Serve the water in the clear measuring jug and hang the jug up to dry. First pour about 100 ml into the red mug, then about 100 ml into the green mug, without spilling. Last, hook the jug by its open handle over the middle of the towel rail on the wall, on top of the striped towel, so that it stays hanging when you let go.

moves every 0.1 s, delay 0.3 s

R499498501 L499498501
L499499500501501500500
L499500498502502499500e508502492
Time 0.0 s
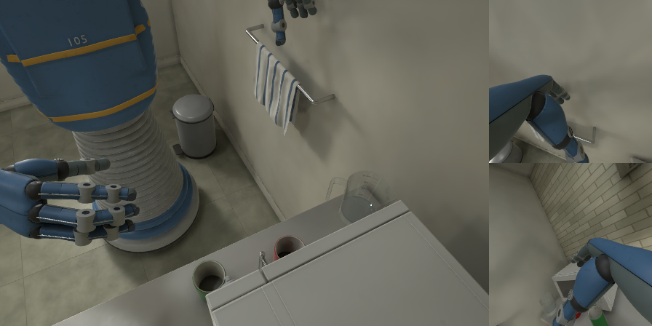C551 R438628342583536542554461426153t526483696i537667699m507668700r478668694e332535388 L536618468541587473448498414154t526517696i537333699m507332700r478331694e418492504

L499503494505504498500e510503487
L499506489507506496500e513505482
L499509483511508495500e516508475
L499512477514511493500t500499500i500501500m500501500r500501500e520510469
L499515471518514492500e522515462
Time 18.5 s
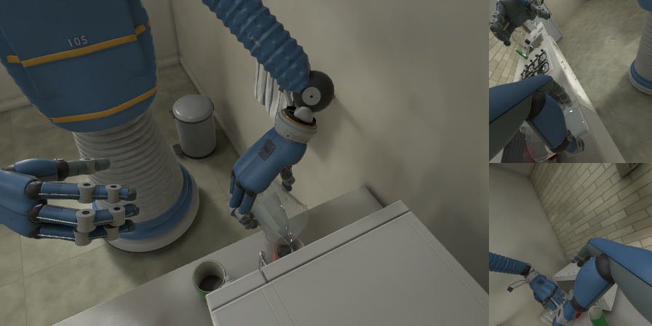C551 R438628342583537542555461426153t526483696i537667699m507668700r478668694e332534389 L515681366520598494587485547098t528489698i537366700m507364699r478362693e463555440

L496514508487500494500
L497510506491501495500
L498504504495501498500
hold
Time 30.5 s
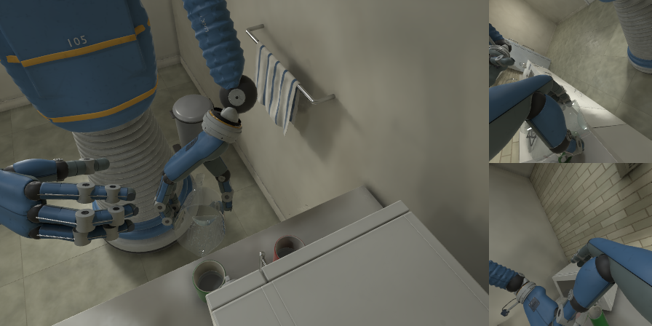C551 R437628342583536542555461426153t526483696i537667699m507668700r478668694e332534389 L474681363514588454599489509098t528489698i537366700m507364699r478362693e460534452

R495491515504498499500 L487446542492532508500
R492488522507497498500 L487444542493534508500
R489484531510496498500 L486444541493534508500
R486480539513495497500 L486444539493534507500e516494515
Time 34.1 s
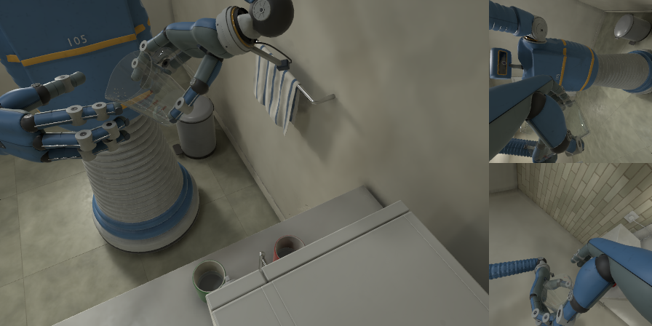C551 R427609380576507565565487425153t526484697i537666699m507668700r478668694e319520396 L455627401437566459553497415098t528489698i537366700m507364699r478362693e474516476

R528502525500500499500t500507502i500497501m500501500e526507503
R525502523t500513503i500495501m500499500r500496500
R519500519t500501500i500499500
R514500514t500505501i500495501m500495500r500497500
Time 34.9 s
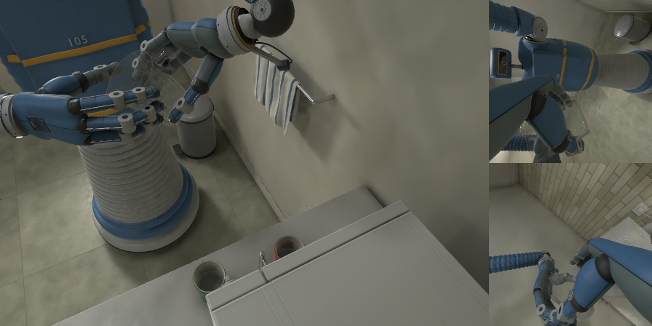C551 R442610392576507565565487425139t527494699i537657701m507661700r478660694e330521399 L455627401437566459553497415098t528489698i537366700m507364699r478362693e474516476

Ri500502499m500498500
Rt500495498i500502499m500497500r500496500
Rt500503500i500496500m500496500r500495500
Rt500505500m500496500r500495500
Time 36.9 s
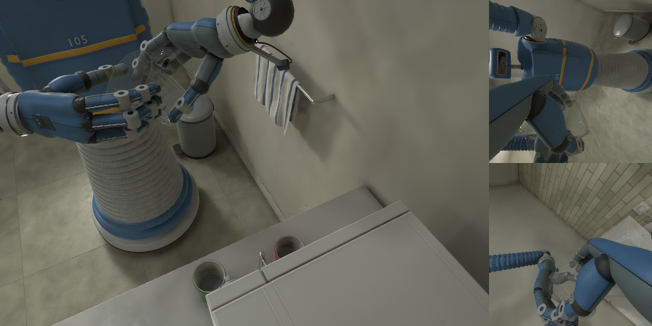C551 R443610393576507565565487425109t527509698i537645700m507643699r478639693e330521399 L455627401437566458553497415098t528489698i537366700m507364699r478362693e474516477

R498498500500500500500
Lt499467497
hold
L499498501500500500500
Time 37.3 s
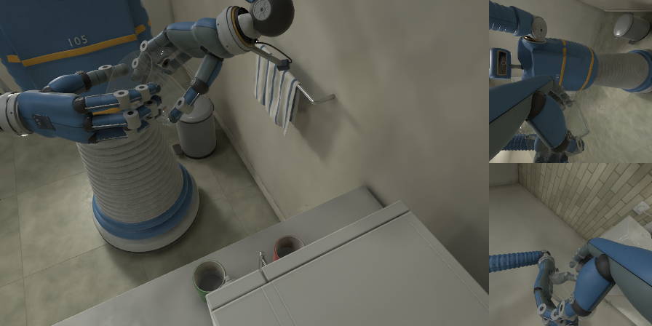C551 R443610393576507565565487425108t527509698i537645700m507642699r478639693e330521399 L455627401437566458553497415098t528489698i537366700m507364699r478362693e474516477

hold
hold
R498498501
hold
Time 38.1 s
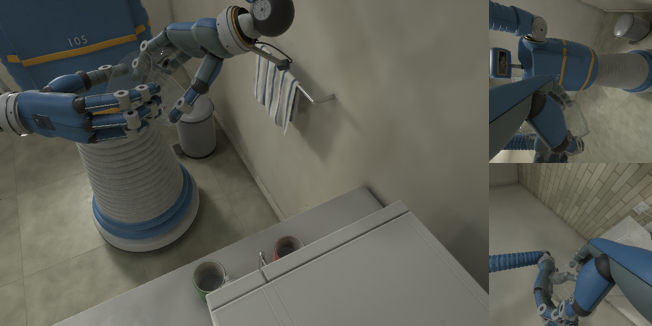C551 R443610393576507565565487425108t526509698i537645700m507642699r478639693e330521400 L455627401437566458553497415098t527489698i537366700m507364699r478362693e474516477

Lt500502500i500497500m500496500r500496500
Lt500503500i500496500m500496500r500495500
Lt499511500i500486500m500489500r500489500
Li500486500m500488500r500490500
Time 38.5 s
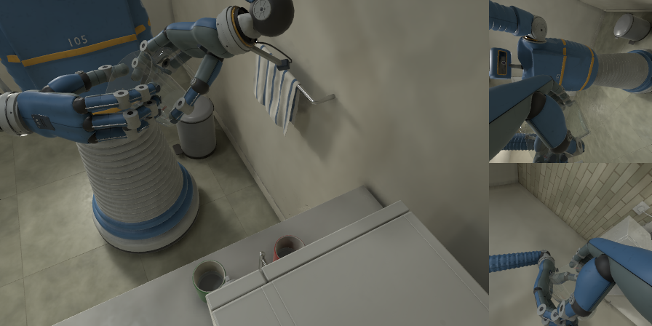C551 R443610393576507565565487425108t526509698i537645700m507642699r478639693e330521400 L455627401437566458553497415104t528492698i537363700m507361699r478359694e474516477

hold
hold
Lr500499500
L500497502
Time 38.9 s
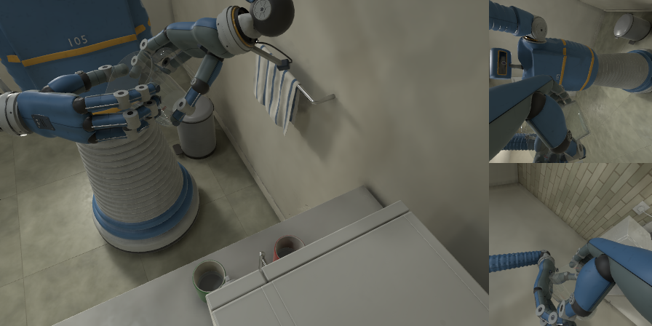C551 R442610393576507565565487425108t526509698i537645700m507642699r478639693e330521400 L455627401437566458553497415128t527502698i537349700m507349699r478348694e474516477

L502495504t500501500i500498500m500498500r500498500
L506490506
L510485509t500504500i500496500m500496500r500496500
R501499504 L517478514r500496500
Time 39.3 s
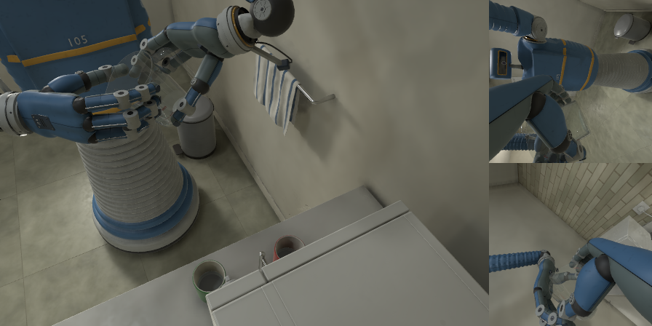C551 R442610393576507565565487425108t526509698i537645700m507642699r478639693e330521400 L456626401437566458553497415130t526503698i537348700m507348699r478347694e474516477

R505500507499501499500 L524472518t500503500i500497500m500497500r500496500
R512503514497502499500 L531465522t500505500i500495500m500494500r500494500
R519505520495503498500 L535459525t500503500i500496500m500496500r500496500
R527508529494504498500 L536453526t500507499i500495500m500492500r500493500
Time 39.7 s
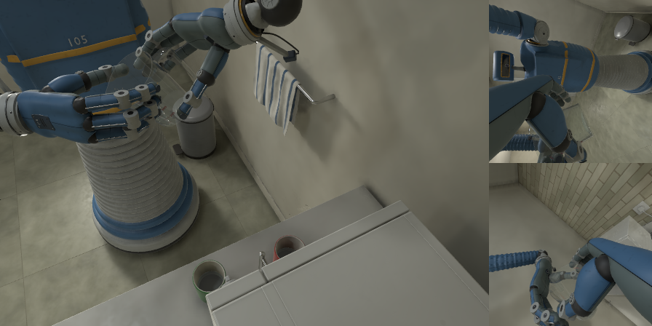C551 R443611393576507565565487425108t526509698i537645700m507642699r478639693e331521400 L461621405437566458553497415138t526507698i537343700m507344699r478342694e475514481

R534511537492505497500e540512509 L533448524t500503500m500496500r500496500e513495521
R541515545491507498500t503530499i499482500e549514515 L527445520t500505499i500495499m500494500r500494500
R546518552490508498500e556516521 L520445516t500503499
R549521558491508500500e553519520 L512449510
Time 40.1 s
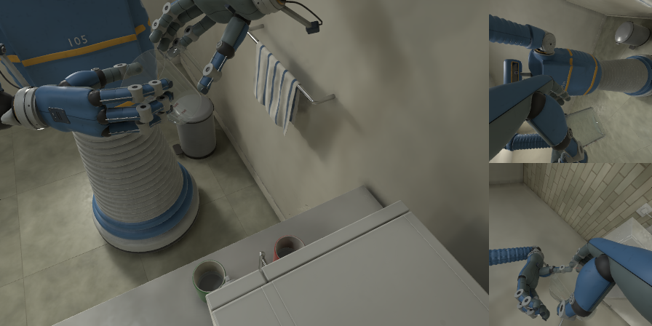C551 R451613401579510561561481423108t526509698i537645700m507642699r478639693e338523402 L473607412437566458553497415153t526514697i537336700m507336700r478335694e478510490

R548523561492508501500e544524510 L505455506
R547525563493508503500e530531494 L500465502
R545525564493508505500e524536486 L497475500
R543526565495506508500e520541481 L496486499
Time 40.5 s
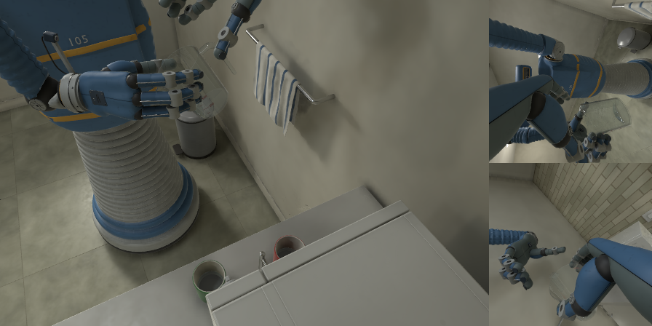C551 R468620417584515552554472421108t527509698i536645700m507642699r478639693e355527409 L479591417437566458553497415154t526518696i537335699m507333700r478331694e479507496

R541525567496505510500e522541485
R538524570497502511500e521544484
R536523572498500513500e522544488
R533520572500498514500e520541490
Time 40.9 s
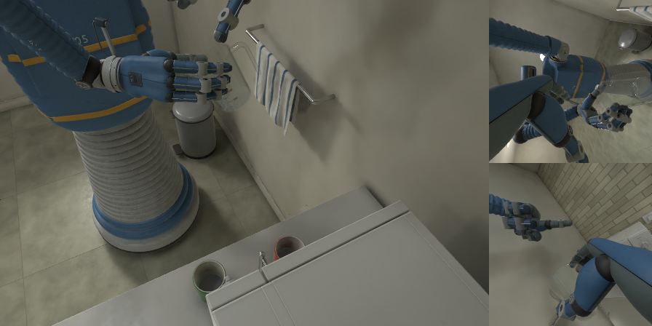C551 R481629435587523543549470418108t527509698i536645700m507642699r478639693e361536406 L479585416438566458553497415154t526518696i537335699m507333700r478331694e477506497

R530517572501495515500e519538494
R527513571503492515500e519528502
R526510569504490515500e517525502
R525507563504488513500e517517508
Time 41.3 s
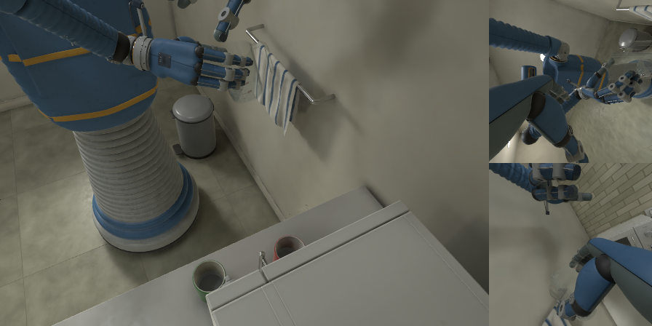C551 R494638457583537541551476418108t527509698i536645700m507642699r478639693e369548403 L479585417437566458553497415154t526518696i537335699m507333700r478331694e478506497

R524505556504488511500t501530499e517512512
R521503546504489508500e514513509
R518501537504491506500e512519504
R515501525503494504500e510520501
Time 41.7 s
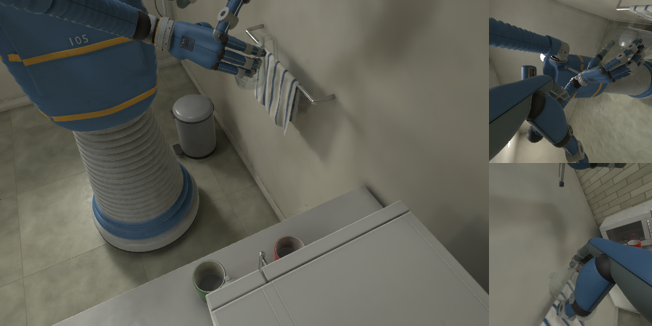C551 R503644482569550552564491424108t527509698i536645700m507642699r478639693e377557406 L479585416437566458553497415154t526518696i537335699m507333700r478331694e477506497

R512500516
R509501508
R506500505
hold
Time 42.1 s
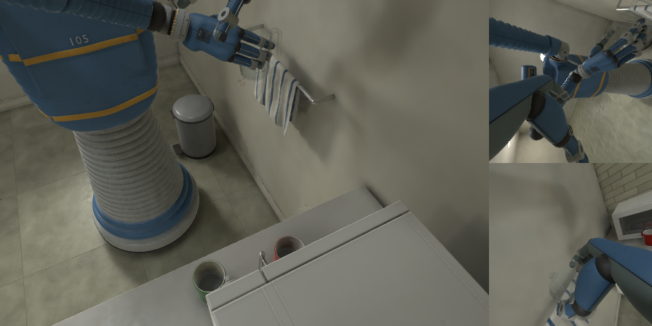C551 R509646493561552560571498429108t527509698i536645700m507642699r478639693e380561408 L479585416437566458553497415154t526518696i537335699m507333700r478331694e477506497

hold
R499498500
hold
hold
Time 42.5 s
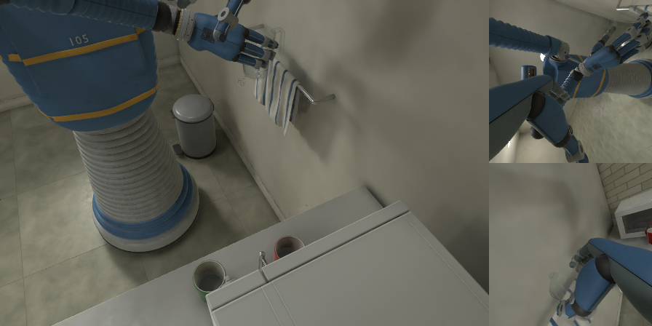C551 R511646494561552560571498429108t527509698i536645700m507642699r478639693e382562409 L479585416437566458553497415154t526518696i537335699m507333700r478331694e477506497

hold
hold
R498497500 L497499500
hold
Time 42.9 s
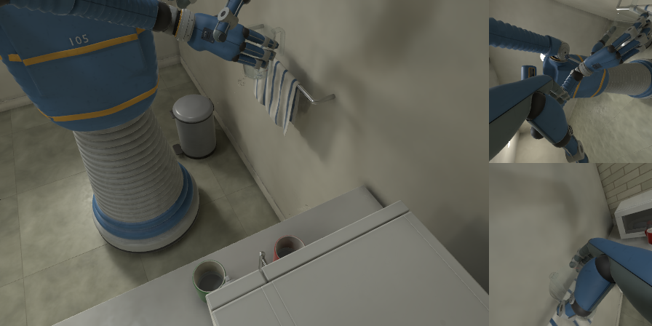C551 R511646494561552560571498429108t527509698i536645700m507642699r478639693e382562409 L479585416437566458553497415154t526518696i537335699m507333700r478331694e477506497

hold
hold
R498498500 L498498501
hold
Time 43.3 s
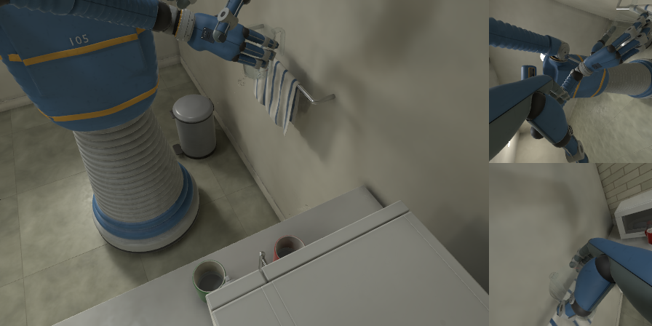C551 R511646494561552560571498429108t527509698i536645700m507642699r478639693e382562409 L479585416437566458553497415154t526518696i537335699m507333700r478331694e477506497

hold
Rt500530499
hold
hold
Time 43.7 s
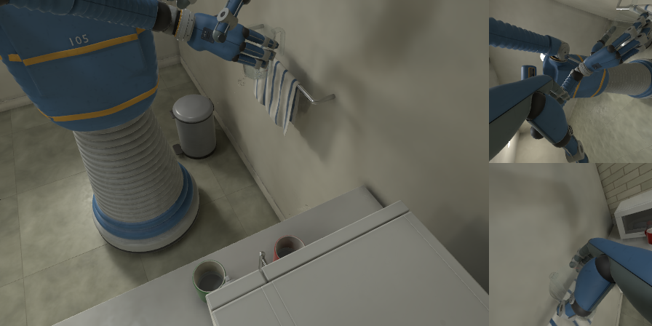C551 R511646494561552560571498429108t527509698i536645700m507642699r478639693e382562409 L479585416437566458553497415154t526518696i537335699m507333700r478331694e477506497

hold
hold
hold
hold
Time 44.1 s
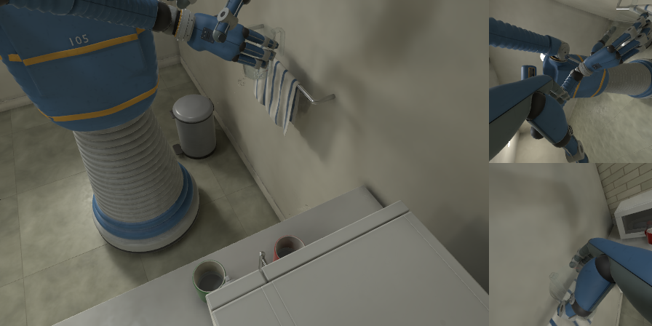C551 R511646494561552560571498429108t525509698i536644700m507642699r478639693e382562409 L479585416437566458553497415154t526518696i537335699m507333700r478331694e477506497

hold
hold
hold
hold
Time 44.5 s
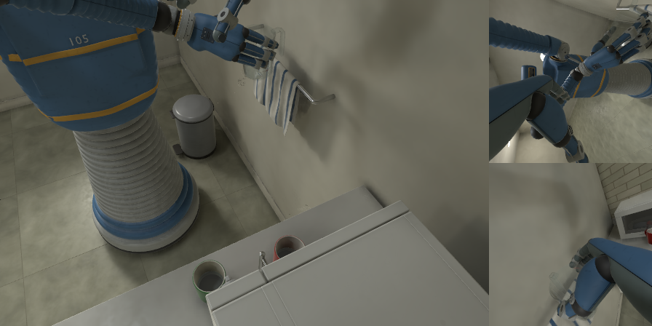C551 R511646494561552560571498429108t525509698i536644700m507642699r478639693e382562409 L479585416437566458553497415154t526518696i537335699m507333700r478331694e477506497

hold
R499499501
R499500502
R500503502e503509499
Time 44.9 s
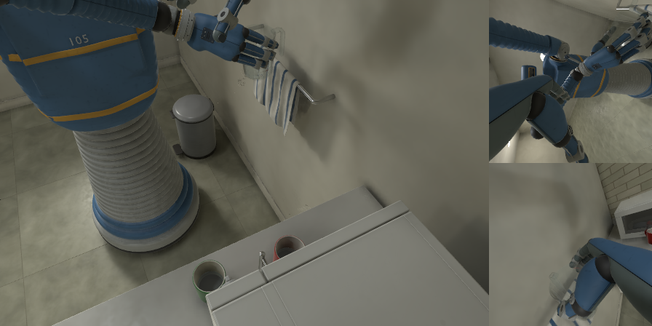C551 R511646494561552560571498429108t525509698i536644700m507642699r478639693e382562409 L479585416437566458553497415154t526518696i537335699m507333700r478331694e477506497

R500507503499500501500t503530499m501489500e504516497
R501512502e504527492
R501515503e504537489
R500519502e503545486
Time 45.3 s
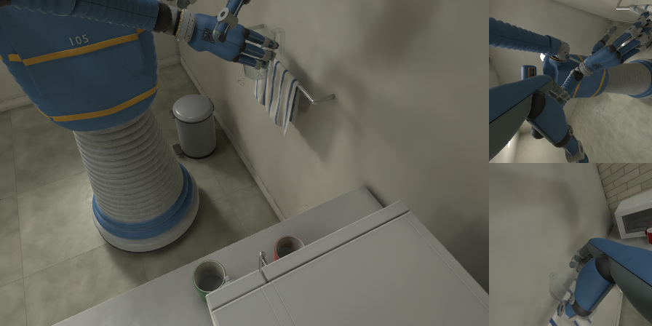C551 R511648494561552560571498429108t525509698i536644700m507642699r478639693e382564409 L479585416437566458553497415154t526518696i537335699m507333700r478331694e477506497

R500522502e503545488
R499525501501500499500e502550488
R500528501501500498500e501554489
R499530502e499556489
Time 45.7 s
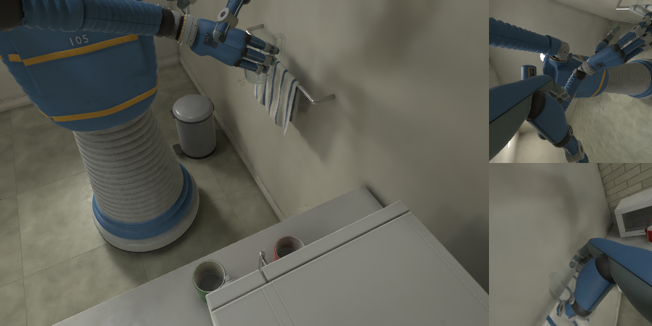C551 R512653495561553559571498429108t526509698i537644700m507642700r478639693e383572406 L479585416437566458553497415154t526518696i537335699m507333700r478331694e477506497

R499532502502500497500e498561490
R499531501502500496500e493568490
R499531500503501494500
R499528500504501492500
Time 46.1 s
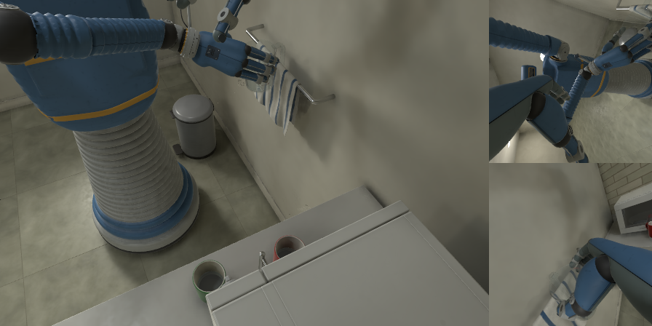C551 R513664495561552560571497430108t526509698i537644700m507642700r478639693e383592402 L479585416437566458553497415154t526518696i537335699m507333700r478331694e477506497

R499526500506501489500
R498523501507500487500
R498522501508500486500
R497520500508500485500
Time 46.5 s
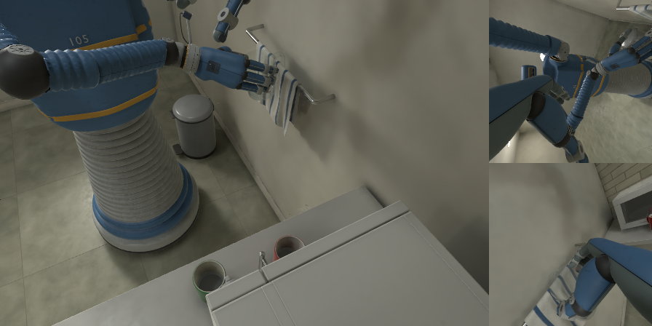C551 R513672495565546561571495429108t526509698i537644700m507642700r478639693e381608400 L479585416437566458553497415154t526518696i537335699m507333700r478331694e477506497

R497518501509501484500
R498518500509501483500
R498517501509501483500
R498516501509501484500
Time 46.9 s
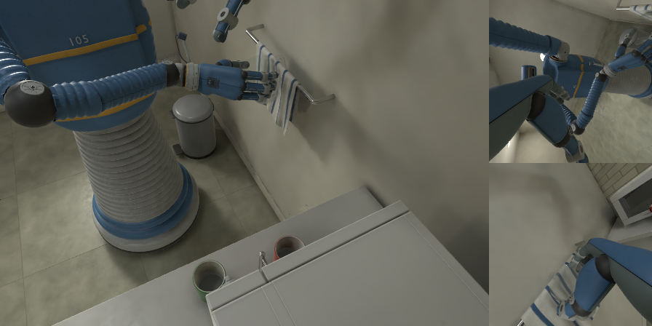C551 R514679495570531564570489429108t526509698i537644700m507642700r478639693e375630400 L479585416437566458553497415154t526518696i537335699m507333700r478331694e477506497

R498513501508501486500e483552526
R499509501506501490500e489537522
R499506501504501493500
hold
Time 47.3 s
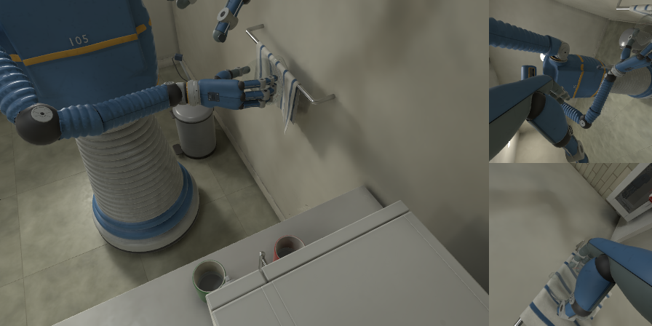C551 R514683495574511566567483428108t526509698i537644700m507642700r478639693e368652406 L479585416437566458553497415154t526518696i537335699m507333700r478331694e477506497

hold
hold
R499497500501500500500
hold
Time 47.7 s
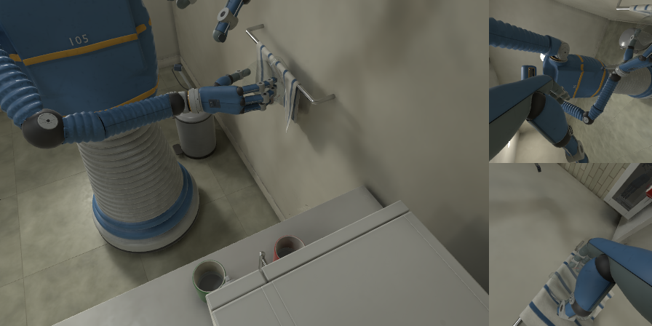C551 R514686496575502566565480427108t526509698i537644700m507642700r478639693e364662411 L479585416437566458553497415154t526518696i537335699m507333700r478331694e477506497

hold
hold
R498498501
hold
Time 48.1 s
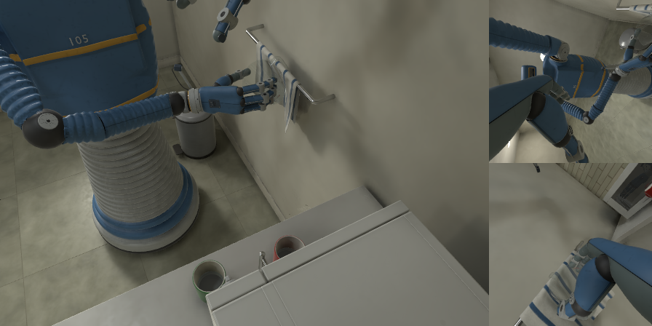C551 R514685496575502566565481427108t526509698i537644700m507642700r478639693e364662411 L479585416437566458553497415154t526518696i537335699m507333700r478331694e477506497

hold
hold
hold
hold
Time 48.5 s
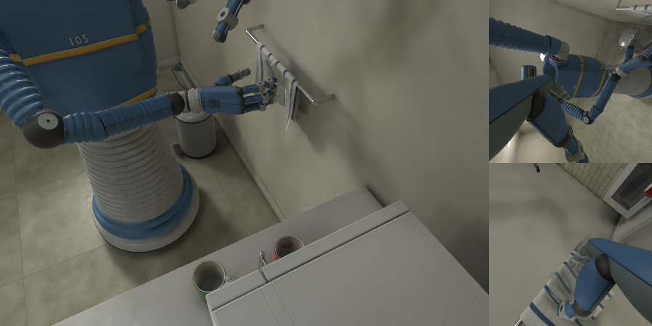C551 R514685496575502566565481427108t526509698i537644700m507642700r478639693e364662411 L479585416437566458553497415154t526518696i537335699m507333700r478331694e477506497

hold
hold
hold
hold
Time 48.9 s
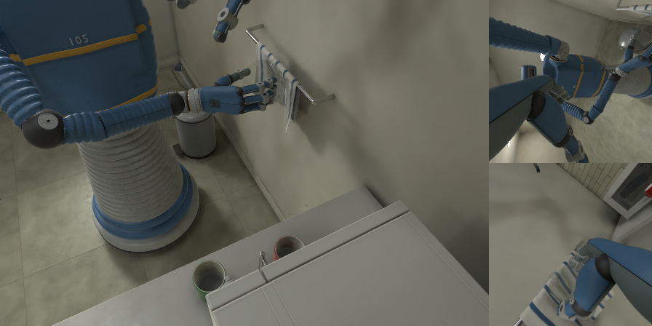C551 R514686496575502566565481427108t526509698i537644700m507642700r478639693e364662411 L479585416437566458553497415154t526518696i537335699m507333700r478331694e477506497

hold
Rt502520500i499488501m500493500
Rt500505500i500497500m500498500
Rt500499500i500501500m500501500r500501500
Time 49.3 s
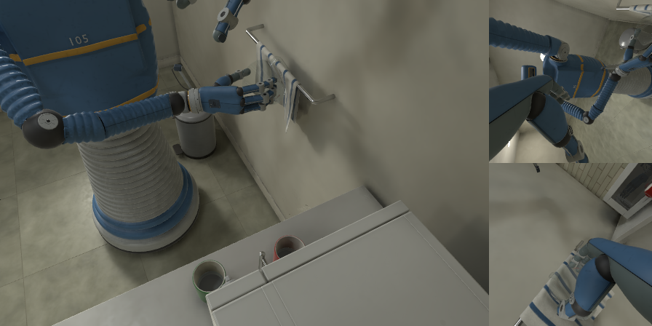C551 R514686496575502566565481427108t526509698i537644700m507642700r478639693e364662411 L479585416437566458553497415154t526518696i537335699m507333700r478331694e477506497

Rt500498500i500502500m500502500r500503500
Rt500497500i500503500m500504500r500504500
Rt500494500i500505500m500505500r500507500
Rt500486500i500512500m500513500r500516500
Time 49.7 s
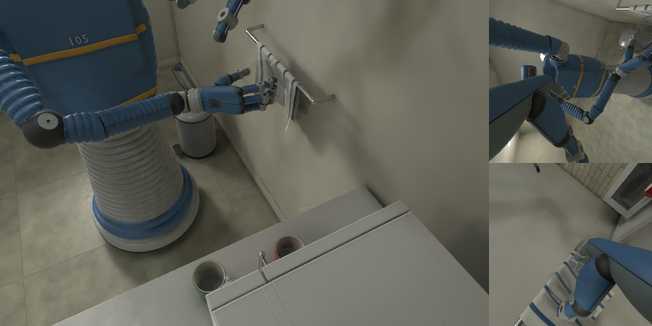C551 R514685496575502566565481427113t526506698i537646700m507644700r478640694e364662411 L479585416437566458553497415154t526518696i537335699m507333700r478331694e477506497

Rt500489500i500508500m500510500r500515500
hold
hold
R498498500t500499500i500501500m500501500
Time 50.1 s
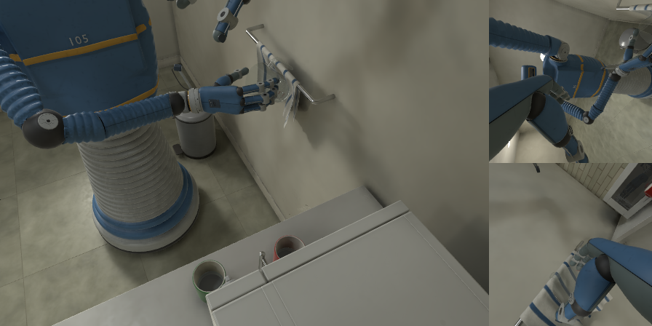C551 R514685496575502566565481427137t526494698i537657700m507656700r478655694e364662412 L479585416437566458553497415154t526518696i537335699m507333700r478331694e477506497

R496498498
R493498495t500498500i500502500m500503500r500503500
R487498490
R480498484t501496500i500504500m500505500r500505500
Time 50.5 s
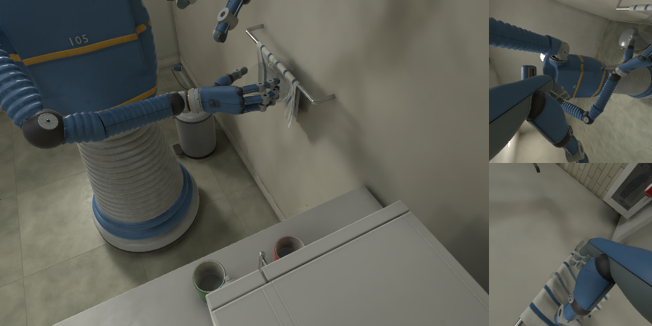C551 R514685496575502566565481427139t526492698i537658700m507657700r478658694e364663412 L479585416437566458553497415154t526518696i537335699m507333700r478331694e477506497

R471498476
R464497469t500496499m500505499r500505500
R458497464t500497499i500503499e463494465
R455497462t500496499i500504499m500504500r500504500e459493464
